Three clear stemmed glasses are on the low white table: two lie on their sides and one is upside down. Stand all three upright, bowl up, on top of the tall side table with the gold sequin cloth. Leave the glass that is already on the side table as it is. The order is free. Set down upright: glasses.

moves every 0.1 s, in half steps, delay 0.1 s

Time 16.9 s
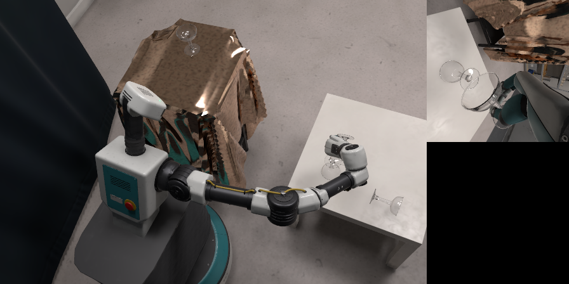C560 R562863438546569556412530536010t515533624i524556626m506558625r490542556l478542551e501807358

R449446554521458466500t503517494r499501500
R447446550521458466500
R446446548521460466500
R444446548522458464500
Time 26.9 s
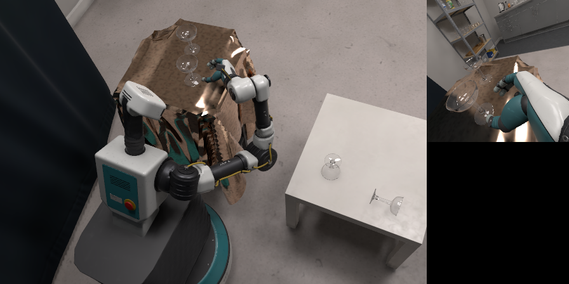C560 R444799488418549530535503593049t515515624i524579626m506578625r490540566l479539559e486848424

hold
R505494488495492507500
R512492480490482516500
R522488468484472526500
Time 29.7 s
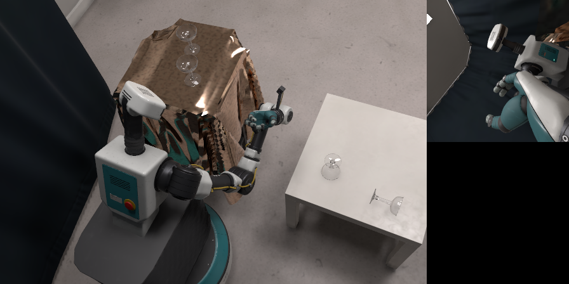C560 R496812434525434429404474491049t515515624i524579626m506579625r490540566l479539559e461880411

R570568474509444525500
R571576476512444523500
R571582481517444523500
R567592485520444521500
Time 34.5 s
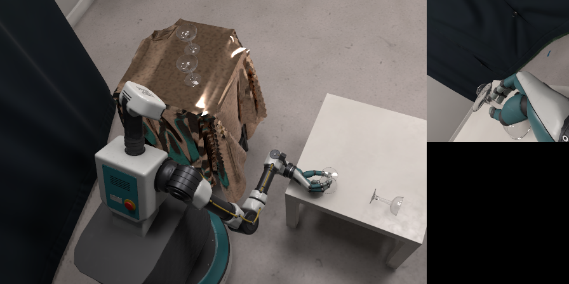C560 R551900419600500508508500400013t515531625i524559626m506559626r490540566l478539560e464882373

R496482500t501507498i499498499m500496498l501500499
R493464499t501515496i499496498m499493497r500500497l501500497
R490446498t502520494i498494497m499491496
R487434498t502517494i499492497r500500497
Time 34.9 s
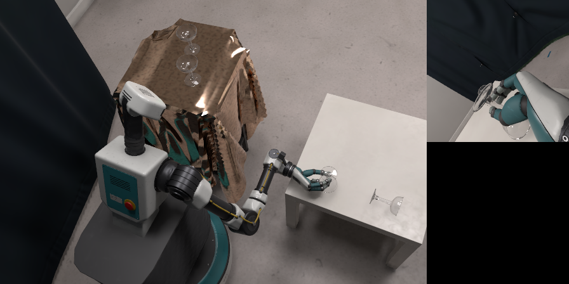C560 R550895419600500508508500400010t515533624i524558625m506558625r490540564l479539557e466881370

R486434498r500500497l501500497
R488444499t501516495
R493464499r500500497
Rr500500497l500500498
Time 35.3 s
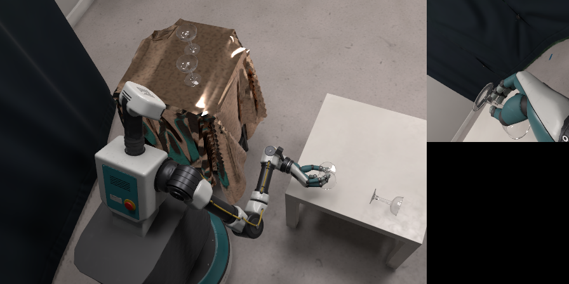C560 R548885419600500508508500400010t515533624i524558625m506558625r490540561l479539555e469878367

hold
hold
R490480503499500489500r500501498l500501498
R483466507497500477500
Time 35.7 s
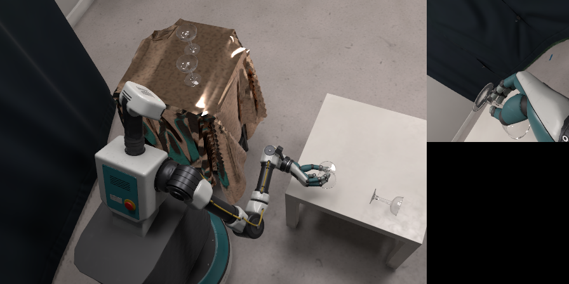C560 R547884419600498508508499400010t515533624i524558625m506559625r490540558l479540553e469878367

R473448512495498464500
R464438514493498456500
R455428517489498449500r499501499l500501499
R451424519489498445500
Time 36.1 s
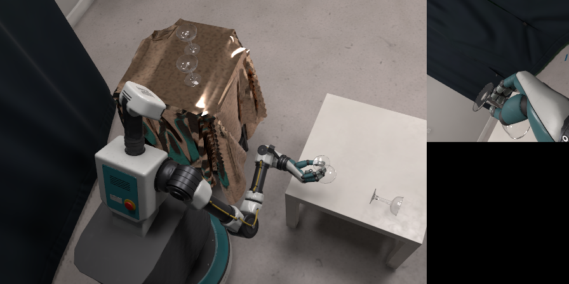C560 R541872421596472510508492401010t515533624i524558625m506559625r490541557l479541551e461883370

R444420523487498441500
R439414525486498439500r500502499l500501500
R433412528486498439500
R430412530485498438500
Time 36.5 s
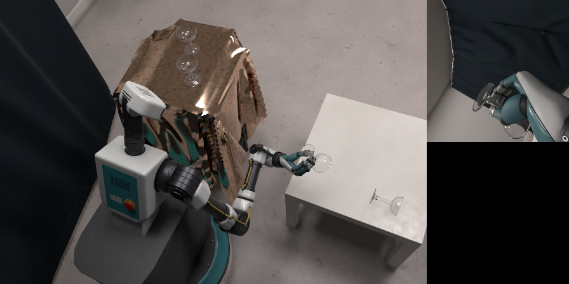C560 R530855426579440515504480402010t515533624i524558625m506558625r490543556l478542551e454888375

R427414534485498438500
R424414535484500436500
R421414539484498436500
R419416540484498436500
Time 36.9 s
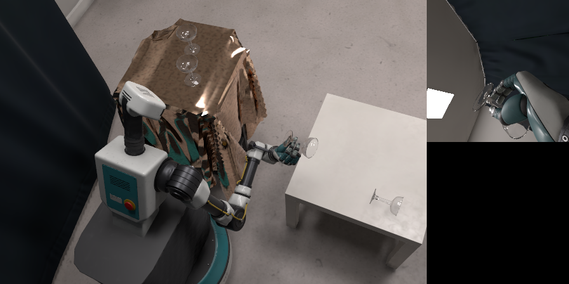C560 R515838434549416523494470405010t515533624i524558625m506558625r490543556l478542551e452889381

R418416541485498438500
R416416542485500438500
R414420543485500438500
R414422543485500438500
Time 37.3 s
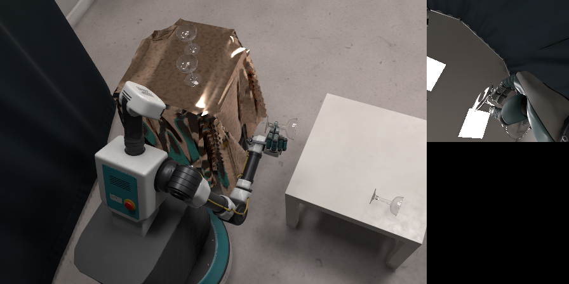C560 R497823443512406533481465408010t515533624i524558625m506558625r490543556l478542551e455888387

R413424541485500438500
R411422542485500438500
R410424540485500438500
R410426540485502438500
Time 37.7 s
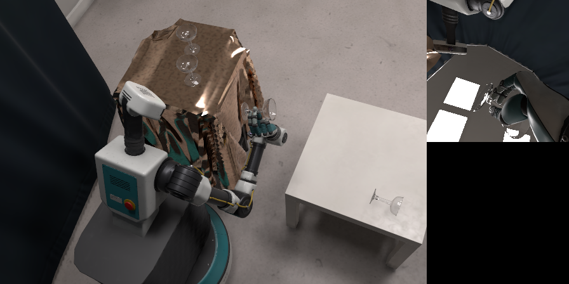C560 R479809452475413542467467412010t515533624i524558625m506558625r490543556l478542551e461885394

R409430537485504438500
R408432535484506439500
R406436531484506439500
R405442530482508440500
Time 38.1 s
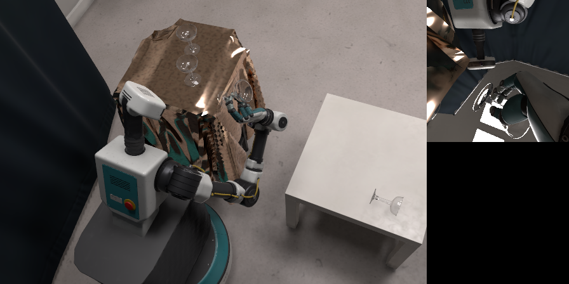C560 R461797460446434552452474416010t515533624i524558625m506558625r490543556l478542551e468879403

R401452527482510440500
R398462522482514440500t502516495i498491497
R398472517483516441500
R399480515481518442500
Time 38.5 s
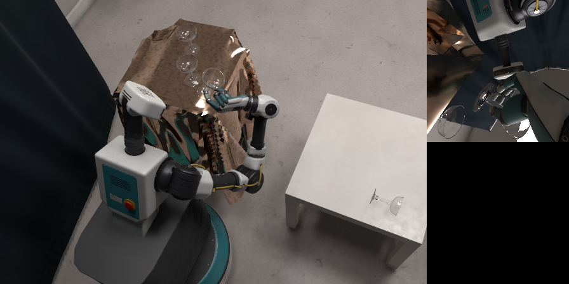C560 R442792465430466563437486423010t515533624i524558625m506558625r490543556l478542551e472871415

R405498513483520446500
R417518510484522452500
R444540505490516467500
R474554498
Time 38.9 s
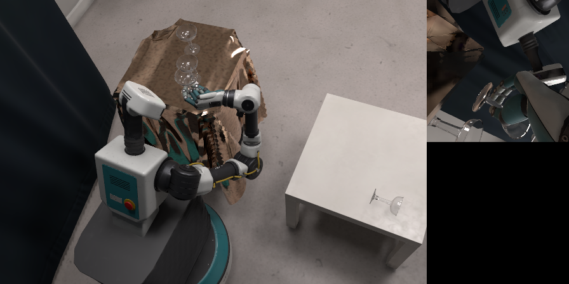C560 R426796468434494575425500433010t515533624i524558625m506558625r490543556l478542551e471866424

R492554497
R498538496
R496518497
hold
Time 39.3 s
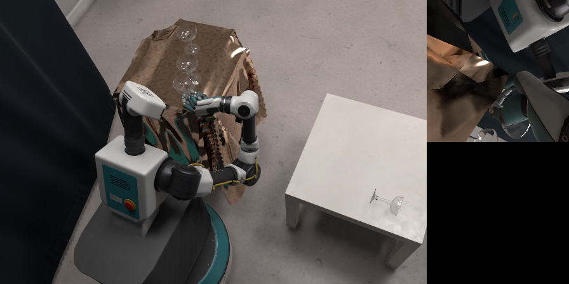C560 R426804468434495575425500434010t515533624i524558625m506558625r490543556l478542551e469872418

R497498499499500498500
hold
hold
R497498499
R497500499
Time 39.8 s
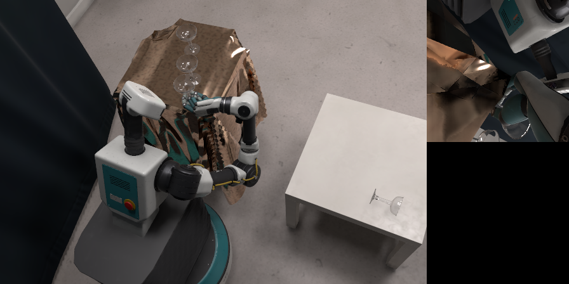C560 R426805468434496575425500434010t515533624i524558625m506558625r490543556l478542551e469871418

R497502499
R497502499
R497502499
R497502499
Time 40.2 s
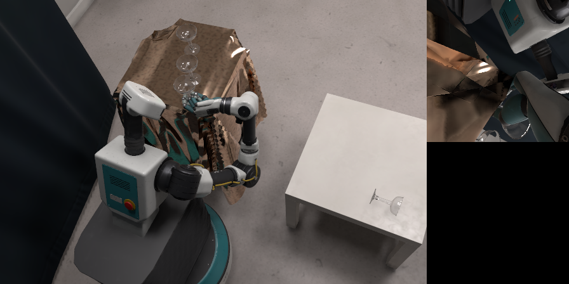C560 R426805468434496575425500434010t515533624i524558625m506558625r490543556l478542551e469872418

R497502499
R497502499
R497502499
R497502499
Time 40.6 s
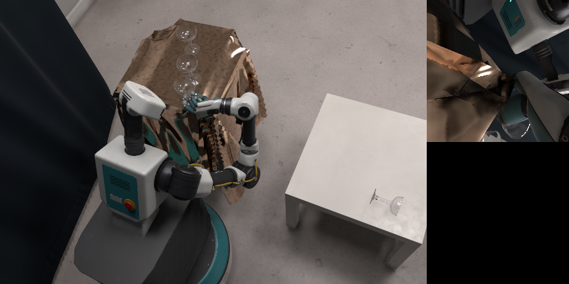C560 R426806468434496575425500434010t515533624i524558625m506558625r490543556l478542551e468873417

R497502499
R497496499
hold
hold
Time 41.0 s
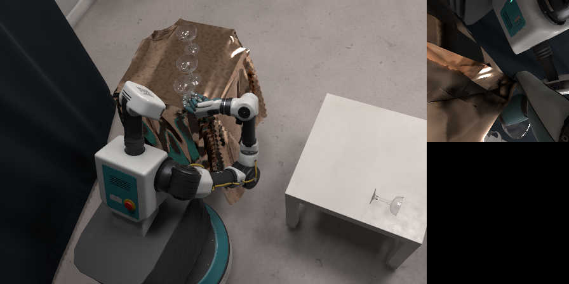C560 R426806468434496575425500434010t515533624i524558625m506558625r490543556l478542551e468873417

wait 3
Rt501508498i499495499m500496499
Rt499500500i500499500m500499500
Rt500498500i500502500m500502500
Rt500496500i500504500m500504500
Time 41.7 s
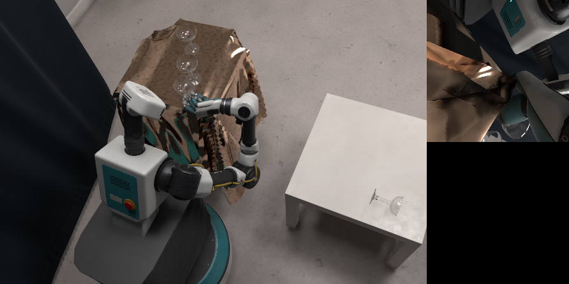C560 R426806468434496575425500434012t515532625i524558626m506559626r490543556l478542551e468873417

Rt500492500i500511500m500511500r500499502l500499501
Rt500492500i500510500r500497503l501498505
Rt500496500m500506500r500498506l500499503
Ri500502500r500499504l501498506
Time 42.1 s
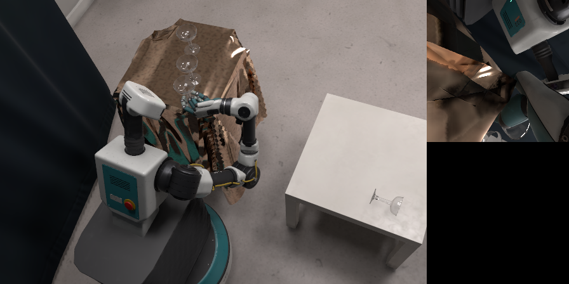C560 R426806468434496575425500434030t515524625i524568626m506569626r490541558l478540554e468873417

hold
Rr500500502
R503496492t500491500i500509500m500509500r500500502l500500502
R513494482r500500502
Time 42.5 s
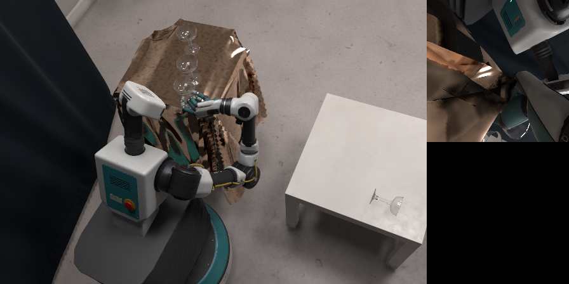C560 R426806468434496575425500434030t515524624i524569626m506570626r490540562l479539558e469873416

R524492469m500508500r500500502
R533492460r500500502
R538492455r500500502
R538490453
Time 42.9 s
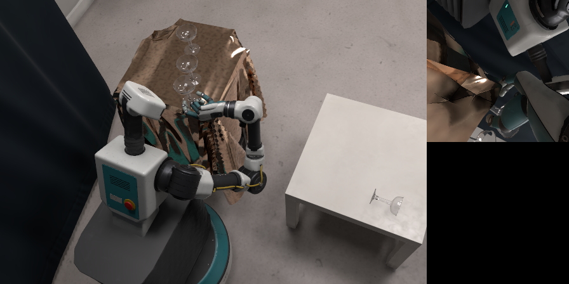C560 R431806462434496575425500434048t515515624i524578626m506579626r490540565l478539559e479869404

R534490457
R526492468
R515494481
hold
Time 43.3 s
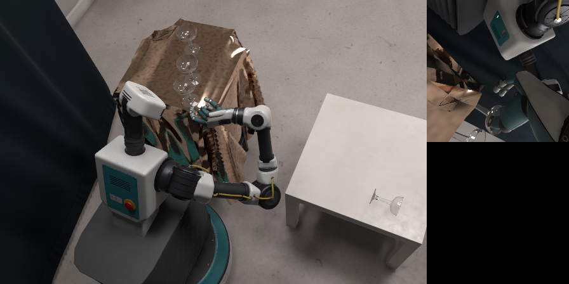C560 R437805455434496575425500434049t515515624i524578626m506579626r490540566l478539559e488862388

hold
R497496499
hold
R502496499
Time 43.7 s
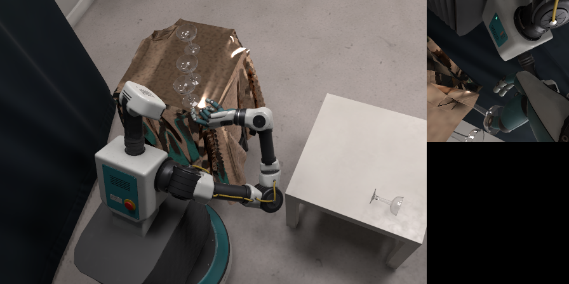C560 R438804454434496575425500434049t515515624i524578626m506579626r490540566l478539559e489862387

R523488509492506502500
R548480518480514504500
R578478529466522504500
R597484535460528505500
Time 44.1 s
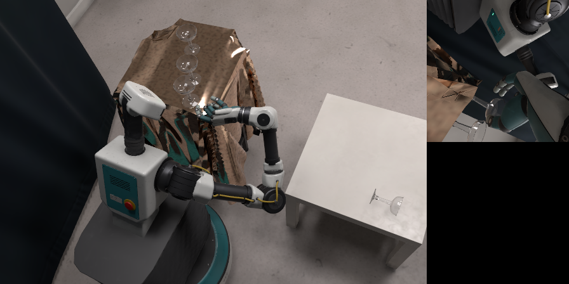C560 R447802457440504580420491440049t515515624i524578626m506579626r490540566l478539559e493856383

R611498539457534504500
R616514536454538504500
R618530531454540502500
R618540526454540502500
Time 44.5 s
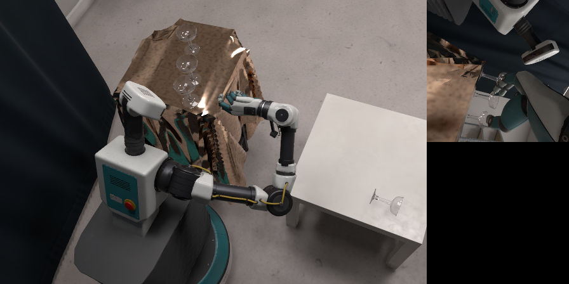C560 R470806464459528587410474466049t515515624i524578626m506579626r490540566l478539559e498845377

R617546520456542503500
R615550517458544502500
R613554509460544501500
R613556504460546501500
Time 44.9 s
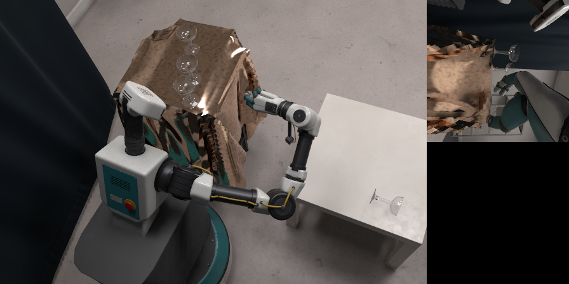C560 R494817468482552584406467500049t515515624i524578626m506579626r490540566l478539559e500839371

R612560498462546502500
R609560492462548502500
R610562485465548502500
R607560480467548502500
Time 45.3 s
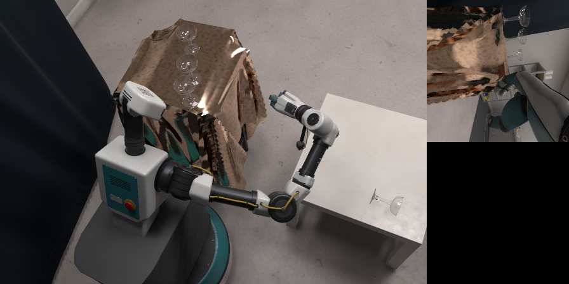C560 R517830466505571570412469537049t515515624i524578626m506579626r490540566l478539559e500835368

R608564473467550502500
R606564469469552501500
R603564464470552500500
R600562459472552499500
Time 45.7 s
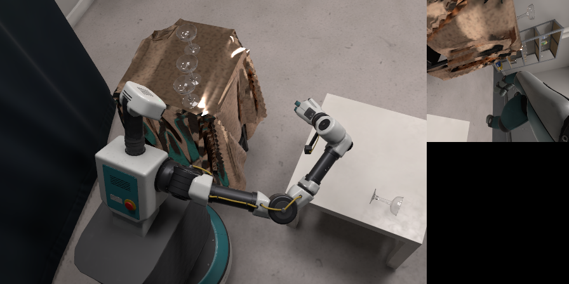C560 R539844459524584549431479569049t515515624i524578626m506579626r490540566l478539559e501832365

R598564451472554499500
R596564447474554498500
R594564442476554497500
R591566436478554496500
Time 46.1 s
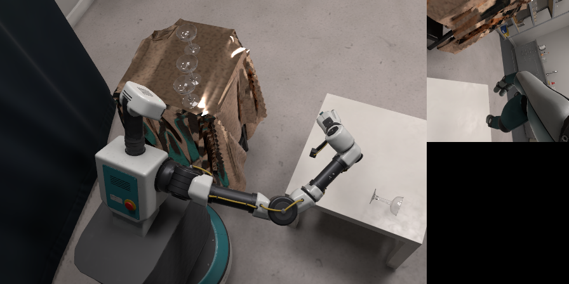C560 R559857448536591522461494592049t515515624i524578626m506579626r490540566l478539559e500831363

R588564431478554493500
R584564427480554492500
R583564421484554490500
R578564416485554490500
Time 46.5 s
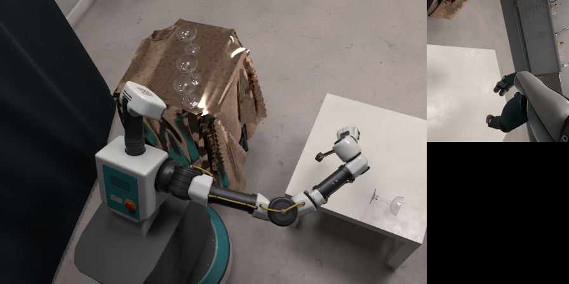C560 R576871433543590495496507600049t515515624i524578626m506579626r490540566l478539559e500831362

R573562412487552489500
R567560408489552488500
R560556408491548487500
R553550411493544486500
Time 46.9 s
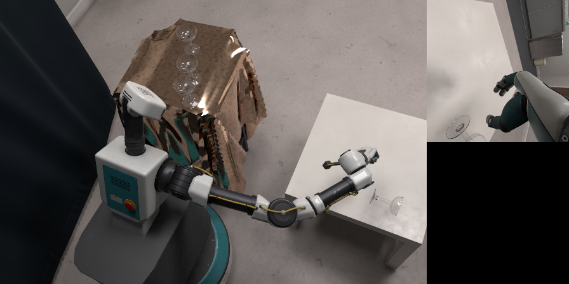C560 R590883415543586473530514594049t515515624i524578626m506579626r490540566l478539559e499832361

R541538424495536487500
R527528440497528490500
R514512466499516494500
R502502486
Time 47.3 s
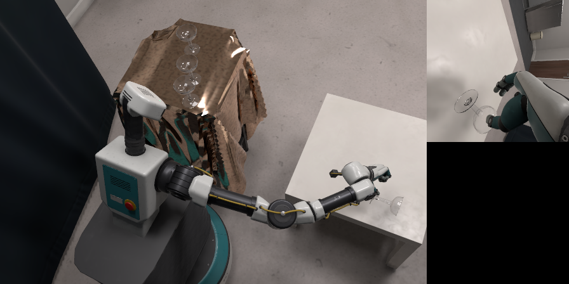C560 R597890402542583463549514586049t515515624i524578626m506579626r490540566l478539559e499833360

R496496497
hold
hold
R501520493t500506500i500494500m500494500
R507544483499500498500
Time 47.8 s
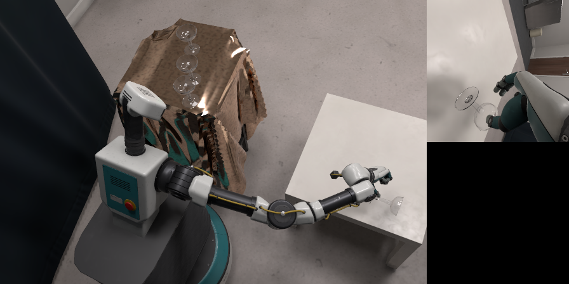C560 R597890402543582463549513586048t515515624i524578626m506579626r490540566l478539559e499834361

R509562479m500494500
R511556478t500504500i500496500m500495500
R508544485t500503499m500498499
R504532486t501509498i499495499m500496498r500500498l501500499
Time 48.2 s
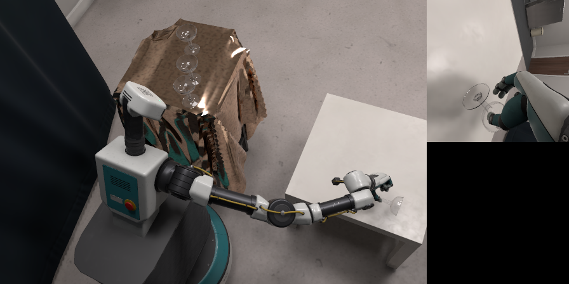C560 R600902398543582462549514586035t515522625i524571626m506571626r490540566l478539559e498841367

R502522490t500502500i500498500m500498500r500500501l501500500
R500516491t500506499i499496499m500496499r500500499l501500499
R500508496t500499501i501500500m500500501r500500501l500500501
Rt500497500i500502500m500502500
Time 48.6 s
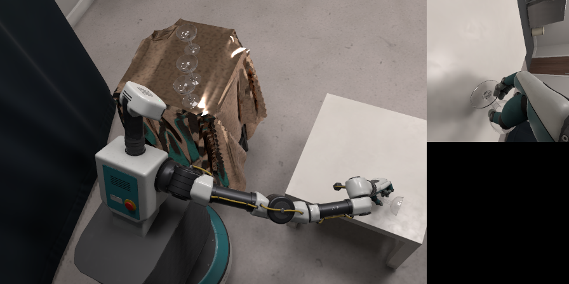C560 R601907397543582462549514586025t515527624i523567625m506568624r490540565l479539559e498843370

Rt500496501
Rt500503500i500496500m500496500
Rt500504500i500496500m500496500
Rt500505500i500496500m500496500
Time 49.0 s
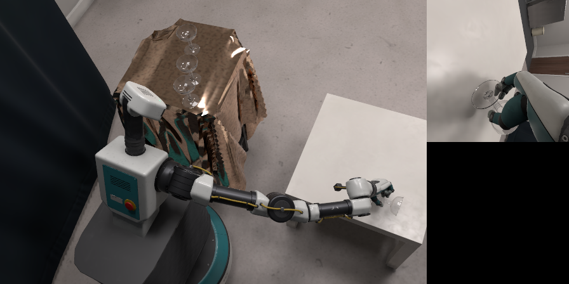C560 R602907397543582462549514586026t515526624i524567625m506568625r490540566l479539559e498843371

Rt500504500i500496500m500496500
Ri500496500m500496500
Rt500503500i500496500m500496500
Rt500503500i500496500m500496500
